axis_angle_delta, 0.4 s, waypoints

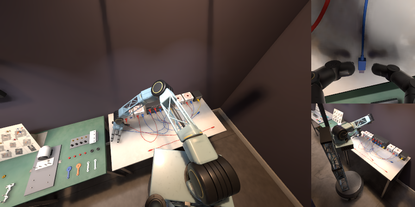R 443 638 921, -3 24 -97, -100 1 3, 29, tips 0 -27 157, 30 125 157, 0 26 160, -30 125 157. Base. Head 6 53. Camera 14 211 1992, 60 6 -80, 10 -100 0

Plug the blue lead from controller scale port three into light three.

position: 0.0 0.1 -1.7; rotation: 0.06 -0.14 0.99 0.5; gripper: 1.8; thumb: 0.0 0.4 0.0; index: 0.0 0.0 0.0; middle: 0.0 -0.8 0.0; ring: 0.0 0.0 0.0
base: 0.0 0.0 0.0
